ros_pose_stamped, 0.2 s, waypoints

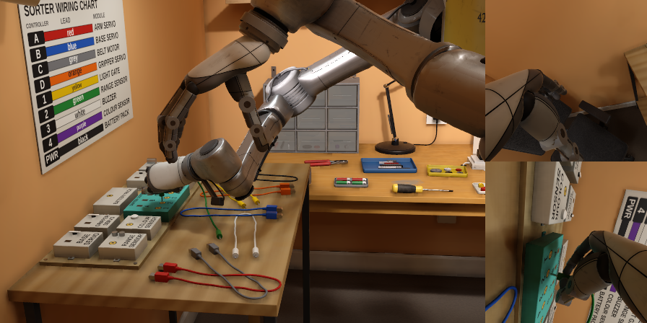R 683 -412 68, 6 -87 -50, 100 5 3, 0, tips 18 39 121, 19 61 123, 7 49 67, -11 47 60. L 638 219 338, 0 0 -100, -100 0 0, 104, tips 9 10 133, 25 -112 135, 6 -113 135, -11 -113 131. Base. Camera 757 989 545, -19 -94 -28, -98 21 -4
right_pose: {position: {x: 0.6831, y: -0.4121, z: 0.0682}, orientation: {x: 0.601, y: 0.622, z: -0.338, w: 0.371}}
right_gripper: {position: 0.0000}
right_thumb: {thumb_x: 0.0179, thumb_y: 0.0392, thumb_z: 0.1215}
right_index: {index_x: 0.0193, index_y: 0.0611, index_z: 0.1230}
right_middle: {middle_x: 0.0071, middle_y: 0.0487, middle_z: 0.0674}
right_ring: {ring_x: -0.0112, ring_y: 0.0473, ring_z: 0.0598}
left_pose: {position: {x: 0.6380, y: 0.2186, z: 0.3377}, orientation: {x: 0.707, y: -0.707, z: -0.001, w: 0.000}}
left_gripper: {position: 0.1037}
left_thumb: {thumb_x: 0.0088, thumb_y: 0.0099, thumb_z: 0.1331}
left_index: {index_x: 0.0249, index_y: -0.1125, index_z: 0.1348}
left_middle: {middle_x: 0.0065, middle_y: -0.1126, middle_z: 0.1353}
left_ring: {ring_x: -0.0114, ring_y: -0.1133, ring_z: 0.1313}
base: {forward: 0.0000, left: 0.0000, turn_left: 0.000}

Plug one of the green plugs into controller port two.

right_pose: {position: {x: 0.6831, y: -0.4122, z: 0.0631}, orientation: {x: 0.600, y: 0.624, z: -0.339, w: 0.368}}
right_thumb: {thumb_x: 0.0189, thumb_y: 0.0516, thumb_z: 0.1165}
right_index: {index_x: 0.0214, index_y: 0.0496, index_z: 0.1168}
right_middle: {middle_x: 0.0071, middle_y: 0.0486, middle_z: 0.0668}
right_ring: {ring_x: -0.0114, ring_y: 0.0475, ring_z: 0.0598}
left_pose: {position: {x: 0.6380, y: 0.2185, z: 0.3378}, orientation: {x: 0.707, y: -0.707, z: -0.001, w: 0.000}}
base: {forward: 0.0004, left: 0.0005, turn_left: 0.000}
